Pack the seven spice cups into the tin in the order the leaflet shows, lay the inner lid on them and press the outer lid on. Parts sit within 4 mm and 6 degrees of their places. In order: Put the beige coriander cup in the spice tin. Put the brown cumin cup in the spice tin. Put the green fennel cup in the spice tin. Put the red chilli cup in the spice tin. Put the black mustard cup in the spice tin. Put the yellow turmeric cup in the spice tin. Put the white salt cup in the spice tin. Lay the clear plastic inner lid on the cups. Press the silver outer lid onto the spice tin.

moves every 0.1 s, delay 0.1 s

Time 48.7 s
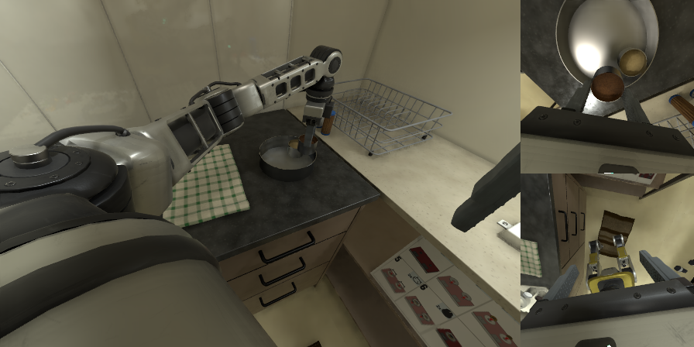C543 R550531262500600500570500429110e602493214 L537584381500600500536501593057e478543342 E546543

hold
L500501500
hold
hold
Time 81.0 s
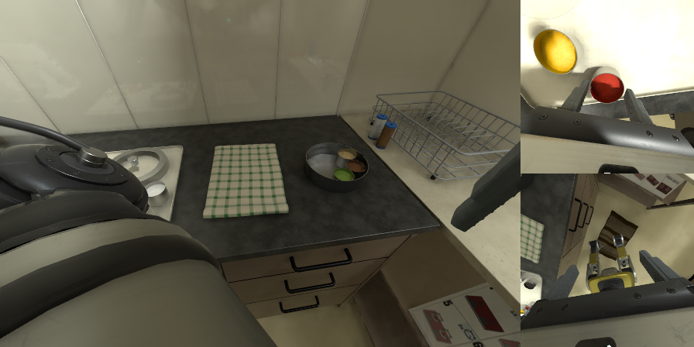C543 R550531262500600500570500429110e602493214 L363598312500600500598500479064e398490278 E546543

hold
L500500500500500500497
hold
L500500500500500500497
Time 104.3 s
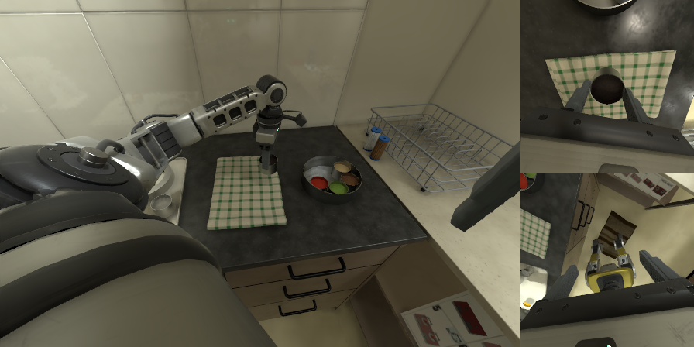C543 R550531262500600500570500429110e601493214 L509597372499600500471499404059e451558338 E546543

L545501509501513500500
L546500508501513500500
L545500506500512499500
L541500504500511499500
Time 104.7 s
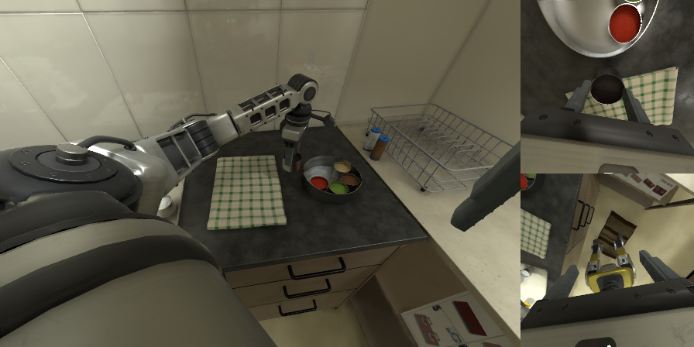C543 R550531262500600500570500429110e601493214 L526597376499600500455500410059e466557340 E546543

L535500503501510500497
L528500503501508500500
L519500502501505499500
L509500501
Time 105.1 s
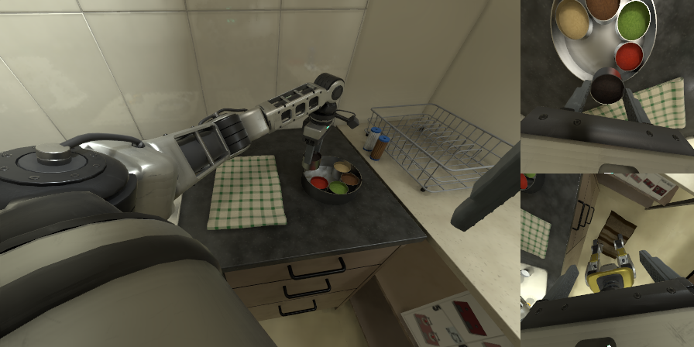C543 R550531262500600500570500429110e601493215 L542598377499600500443500418059e482553338 E546543

hold
hold
hold
hold
hold
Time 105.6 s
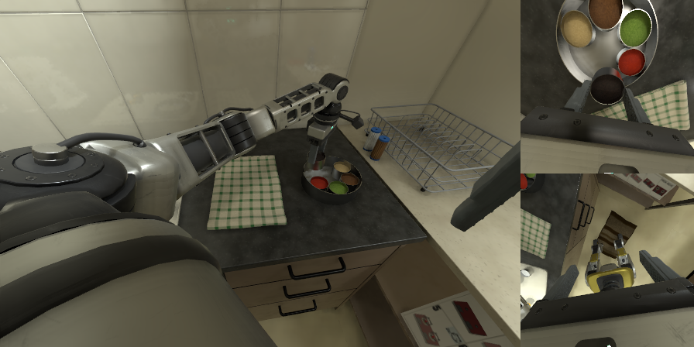C543 R550531262500600500570500429110e602493215 L544598378500600501441501419059e484553338 E546543

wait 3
L501502500
L501505500499500500500
L500508500
L500510500
L500511500
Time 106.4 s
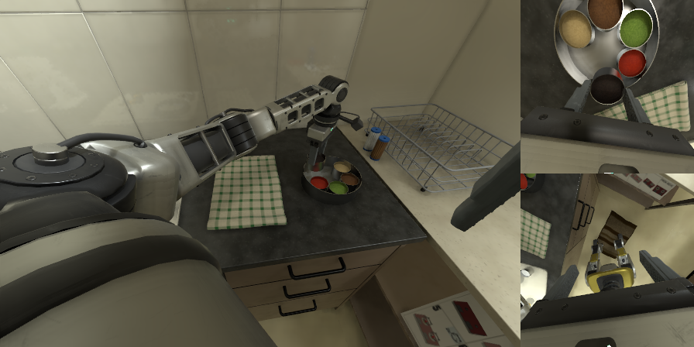C543 R550531262500600500570500429110e601493215 L544600378500600500441500419059e485554337 E546543

L500512500
L500513500
L500513500
L500513500
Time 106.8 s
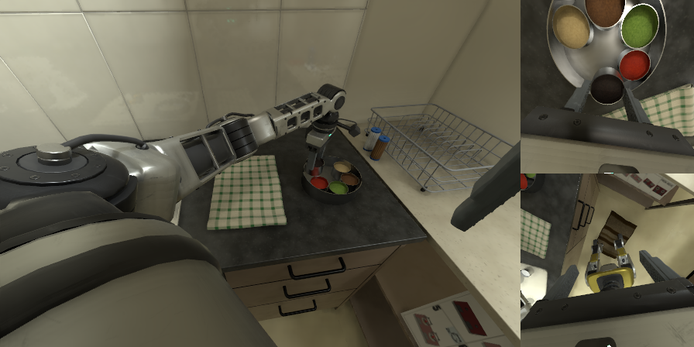C543 R550531262500600500570500429110e602493215 L544605378500600500441500419059e485555337 E546543

L501513500
L501512500
L500511500
L500509500
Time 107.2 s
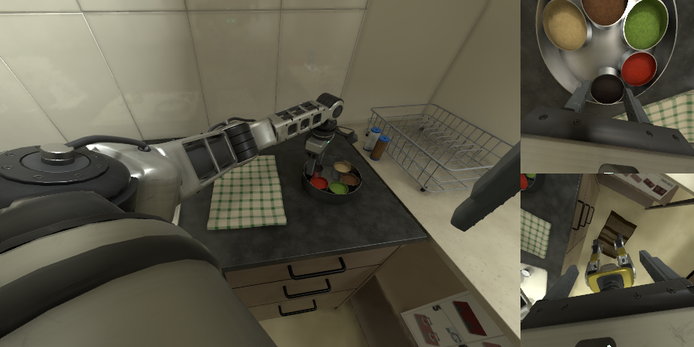C543 R550531262500600500570500429110e601493215 L544611378500600500441500419059e486557335 E546543

L499506500
L499503500
L500501500
hold
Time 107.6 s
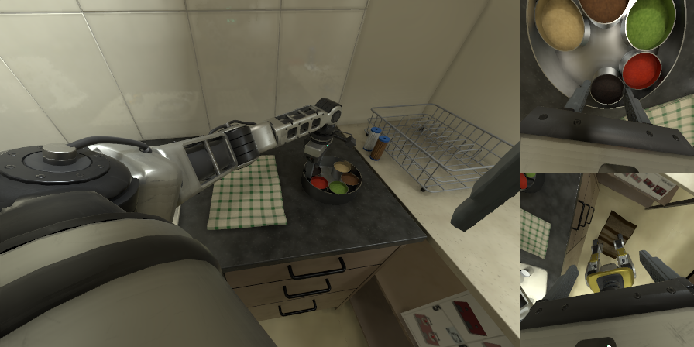C543 R550531262500600500570500429110e602493215 L544613378500600500441500419059e486558335 E546543

hold
hold
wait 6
L500500500500500501514
L500500500500500501505
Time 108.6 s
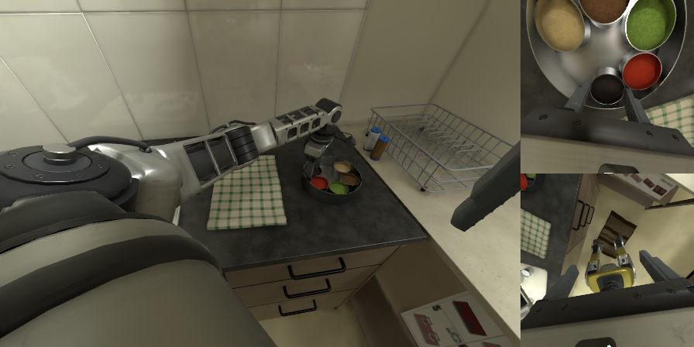C543 R550531262500600500570500429110e602493215 L544613378500600500441500419060e486558335 E546543

L500500500500500500497
hold
L500500500500500500497
hold
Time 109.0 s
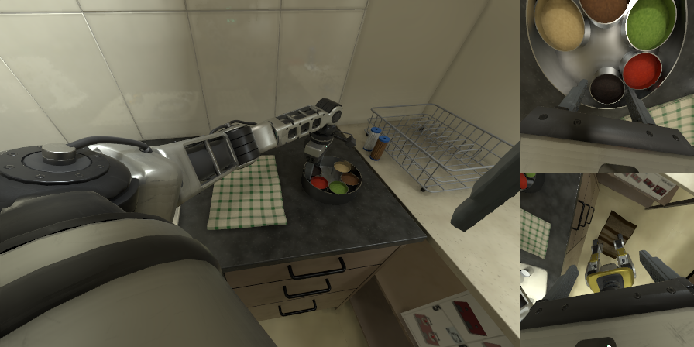C543 R550531262500600500570500429110e602493215 L544613378500600500441500419069e486558335 E546543

L500500499500500500497
hold
hold
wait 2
L500490501
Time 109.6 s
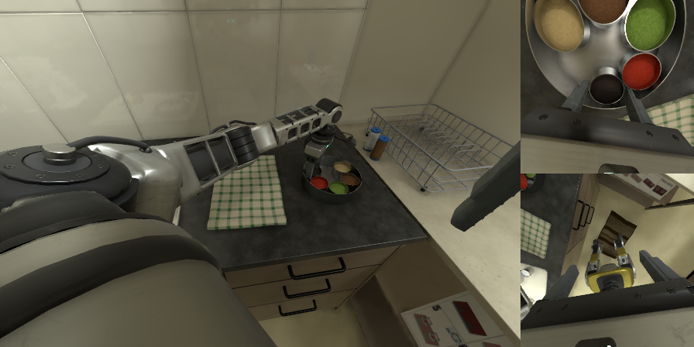C543 R550531262500600500570500429110e602493215 L544613377500600500441500419063e486558335 E546543

L499480501
L496471500
L491470499500498500506
L477478498500492500500
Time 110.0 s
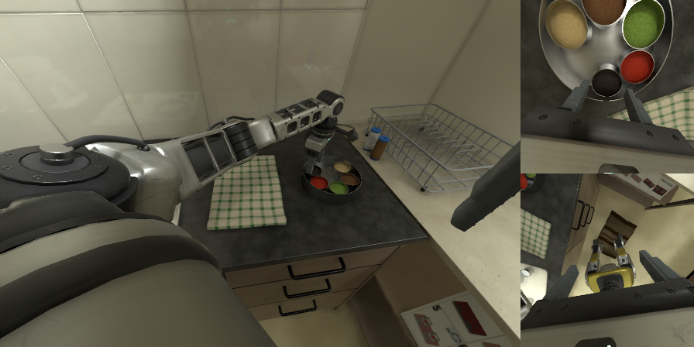C543 R550531262500600500570500429110e601493215 L543604377500600500442500419063e483555337 E546543

L463490498499486500504
L453498497499483500500e451507505
L450500496499482500500
L450501495500482500500
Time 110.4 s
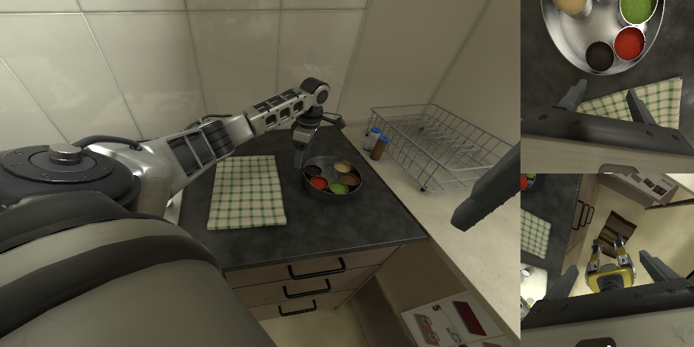C543 R550531262500600500570500429110e602493214 L530600376500600500457500410072e469558339 E546543

L450501495500483500500
L450500495499483500500
L450500495499483500500
L450500494499483500500
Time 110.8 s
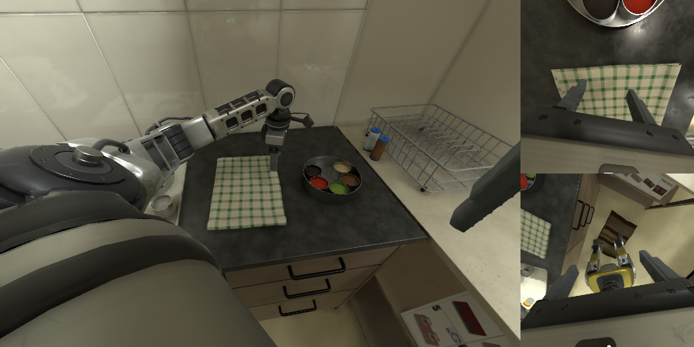C543 R550532262500600500570500429110e602493215 L508600374501600500481500402072e447559337 E546543

L450499493499482500500
L451499493499482500500
L451500493500483501500
L452500492500484501500
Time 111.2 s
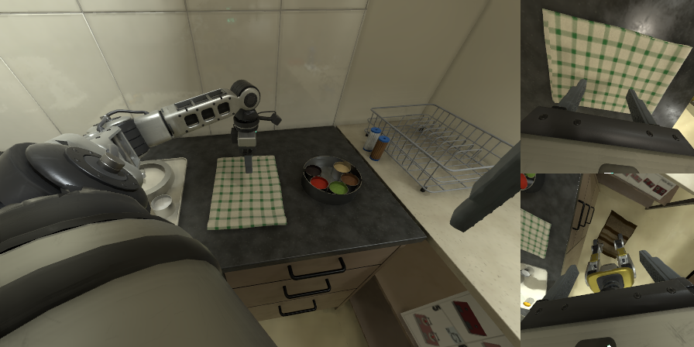C543 R550532262500600500570500429110e602493215 L487600371501600500508500400072e426551332 E546543

L454499492499484500500
L454499491499484500500e482416487
L453499490500483500500e491425483
L450499490500482500500
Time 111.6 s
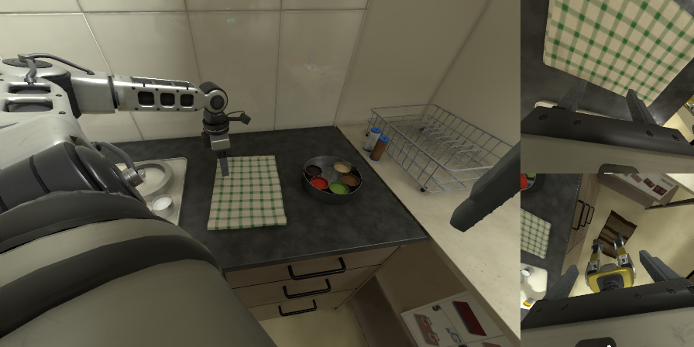C543 R550531262500600500570500429110e602493215 L467600368500600500531500405072e413522326 E546543

L450499490500482500500
L451499489500483500500
L452499489500483500500
L453500488500483500500
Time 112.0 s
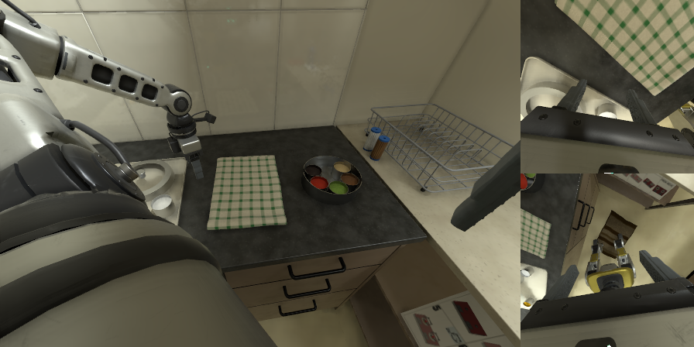C543 R550531262500600500570500429110e602493215 L443599362500600500558500418072e410499315 E546543

L453501488500483500500
L453500488499483500500
L453500487499483500500
L453500486500483501500
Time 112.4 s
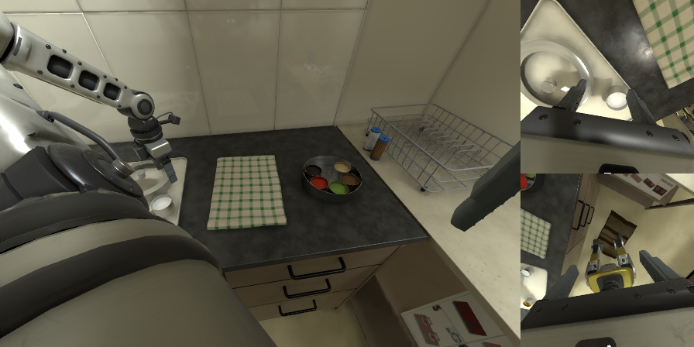C543 R550531262500600500570500429110e602493215 L426600358501600500575499434072e408494309 E546543

L452500486500483501500
L452499485500483500500
L453499484500483500500
L453499484500483501500
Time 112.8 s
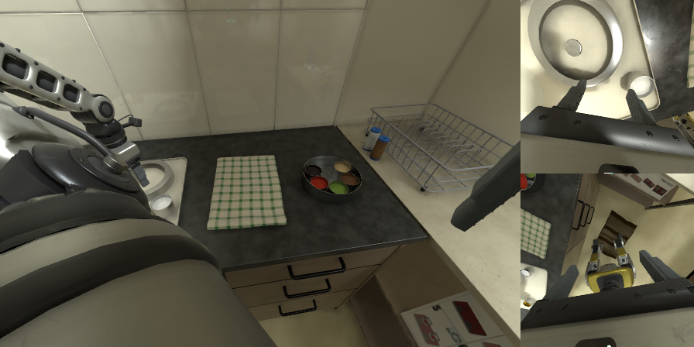C543 R550531262500600500570500429110e602493215 L402599350501600500591499458072e403492299 E546543

L454500484500483500500e494502489
L453499483500483500500e493503489
L453499482500483501500
L454500482499483500500
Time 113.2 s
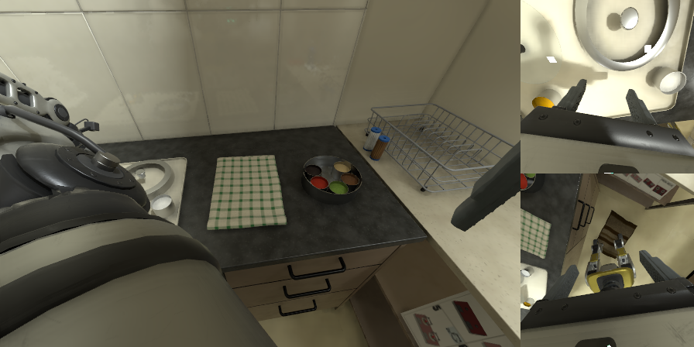C543 R550531262500600500570500429110e602493214 L382599343501600501598499482072e400494294 E546543

L454501482499483500500
L454500481500483500500
L455499480500483501500e489516485
L458499481500484501500e489518486
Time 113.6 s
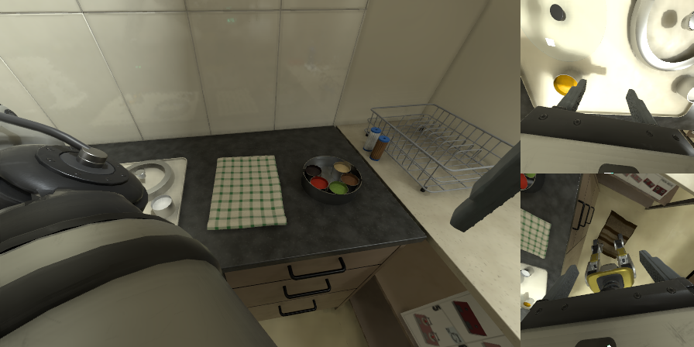C543 R550531262500600500570500429110e602493214 L365599336501600500600499504072e397498290 E546543

L462500483500485500500e489521486
L469499487500488500500e492517492
L477499490500491501500e494513495
L487500495500495501500e497508497
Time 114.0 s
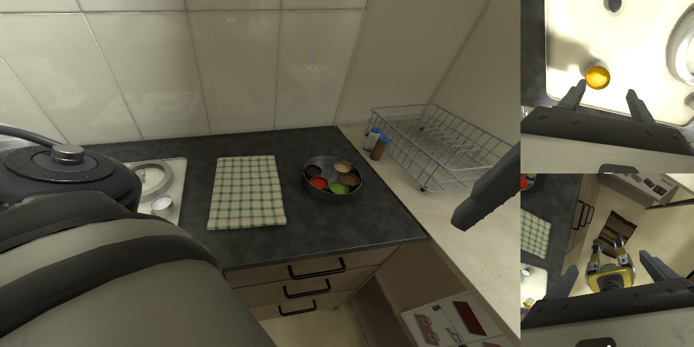C543 R550531262500600500570500429110e602493215 L349599329501600501597499526072e392507285 E546543

L495500498e499503499
Le500500501
hold
hold
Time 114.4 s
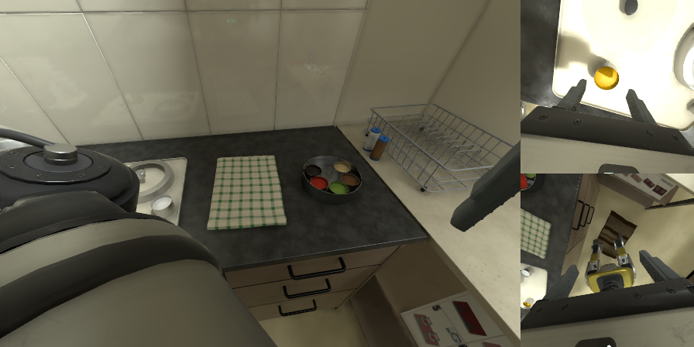C543 R550531262500600500570500429110e602493214 L345599327500600501595500530072e391509284 E546543

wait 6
L500503500
L501507499
L501511499499500500500
L501513499
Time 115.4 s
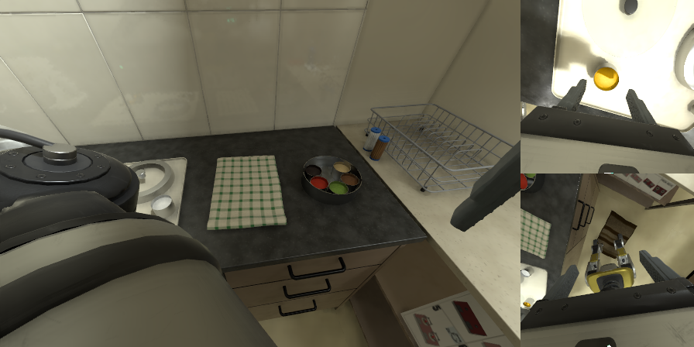C543 R550531262500600500570500429110e602493215 L346600327500600501595500530072e391509284 E546543

L501515499e497511500
L501517499e496515496
L500517499e497514497
L500514500e498511501
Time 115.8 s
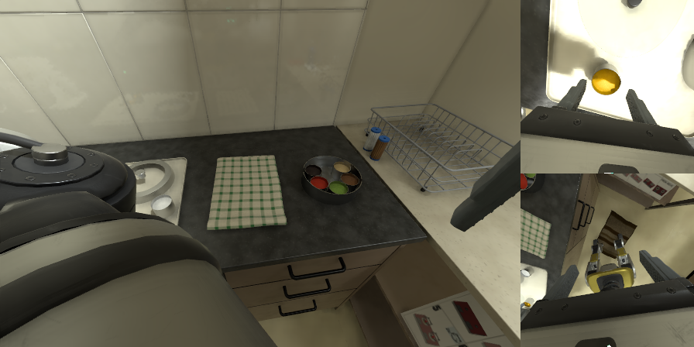C543 R550531262500600500570500429110e602493215 L346607327500600500595500530072e390514284 E546543

L500511500
L500509500
hold
hold
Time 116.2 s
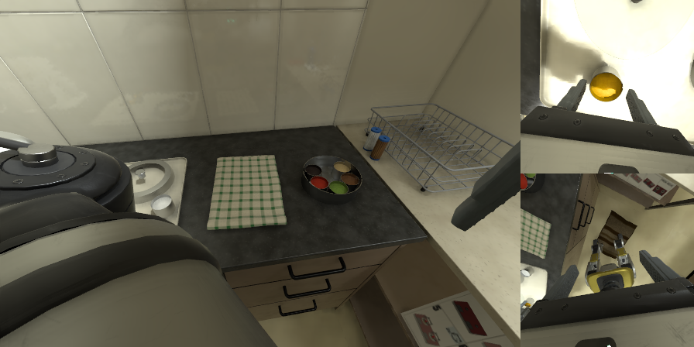C543 R550531262500600500570500429110e602493214 L346612327500600500595500530072e390518285 E546543

L500500500
hold
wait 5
L499501499500500500497
hold
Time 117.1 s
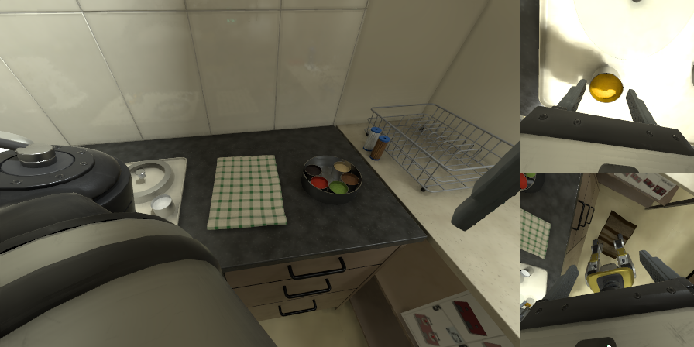C543 R550531262500600500570500429110e601493215 L346612327500600500595500530072e390518285 E546543

L499501499500500500497
hold
L499500500500500500497
hold
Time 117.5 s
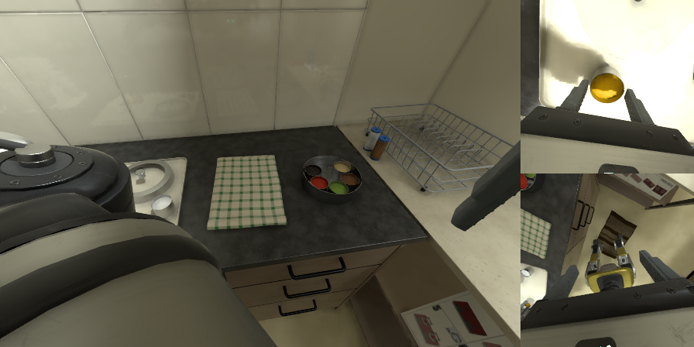C543 R550531262500600500570500429110e601493215 L346612326500600500595500530063e389519285 E546543

L500500500500500500497
hold
L500500500500500500497
hold
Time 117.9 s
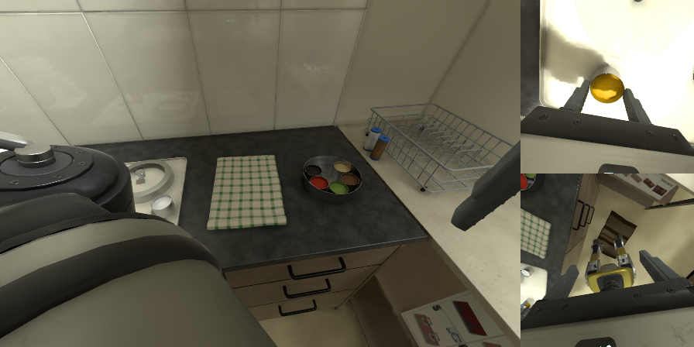C543 R550531262500600500570500429110e601493215 L346612326500600500595500530058e389519285 E546543

L500500500500500500497
hold
L500500500500500500497
L500500500500500500497
L500500500500500500497
L500500500500500500497
L500500500500500500497
L500500500500500500497
L500500500500500500497
L500500500500500500497
L500500500500500500497
L500500500500500500497
L500500500500500500497
L500499500500500500497
L500492500500500500497
L500484500500500500497
L500474500500500500497
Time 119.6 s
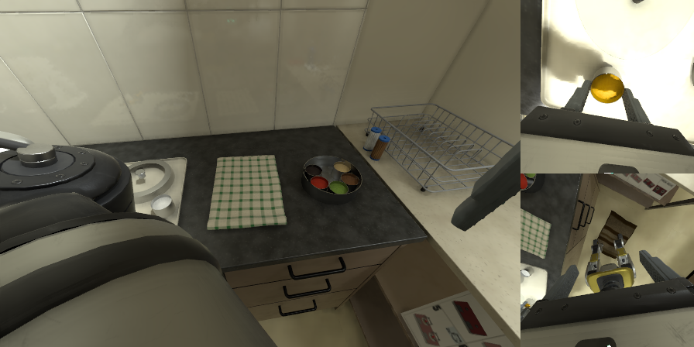C543 R550531262500600500570500429110e602493214 L346609326500600500595500530058e390516284 E546543

L501468500500500500497
L503465501500500500497
L507467505500500500497
L517478512500499500497
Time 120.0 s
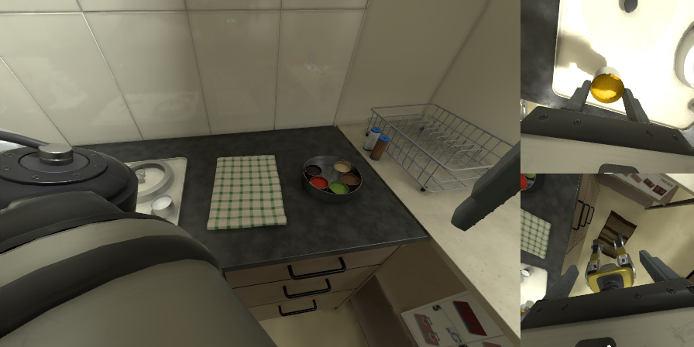C543 R550531262500600500570500429110e602493215 L346597327500600500595500530058e391509282 E546543

L528491520e507482510
L534499525500499500500
L536501526
L536501525500499500500
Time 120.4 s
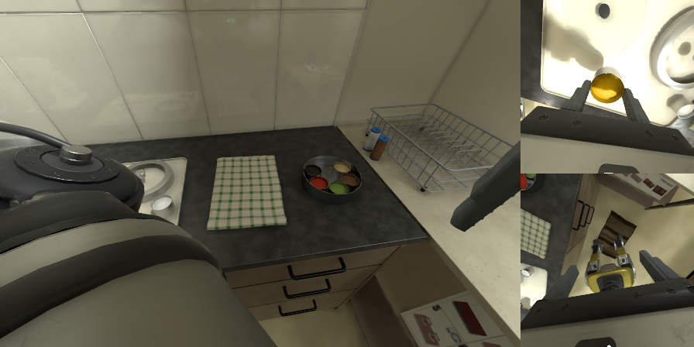C543 R550531262500600500570500429110e601493214 L358593336499600500595501532058e394501284 E546543

L536501524
L537501524500499499500
L537501524500498499500
L537501523
